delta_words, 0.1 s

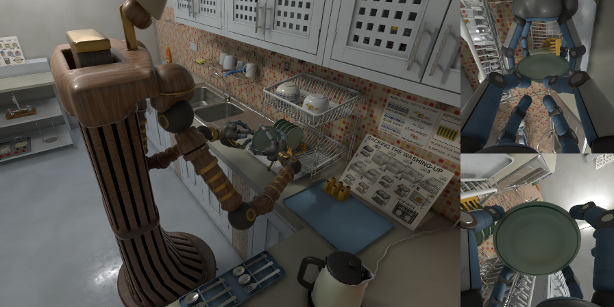R 191 782 1358, -38 0 93, -31 -94 -13, 153, tips 0 -86 179, 85 -1 179, 0 87 179, -88 0 179. L 90 726 1312, 79 30 53, 15 74 -65, 36, tips 0 28 179, 28 0 179, 0 -28 178, -28 0 179. Base. Camera 980, 0 54 84, 100 0 0

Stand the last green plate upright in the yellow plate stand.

R right 0 tipaway 0 close 15t500516500i475500500m500476500r525499500 L right 5 down 1 away 4 open 1t500500500i500500500m500500500r500500500 B500500500
